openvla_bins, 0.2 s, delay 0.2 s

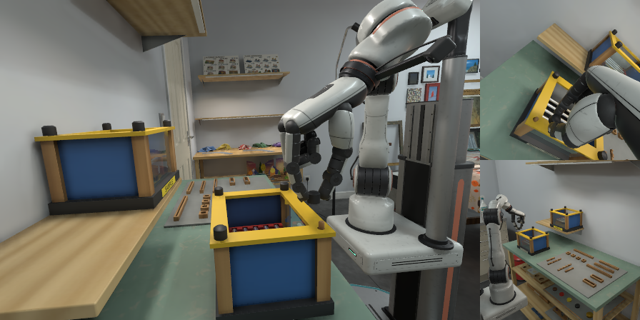R 126 51 413, 3 98 19, -100 4 -6, 6, tips 22 46 177, 22 84 178, 10 64 89, -14 61 79, -31 59 72. Base. Camera 342, -5 -98 -18

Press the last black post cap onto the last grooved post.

129 135 125 128 128 128 0 128 128 128 128 128 128 128 128 128 128 128 128 128 128 128 128 128 128
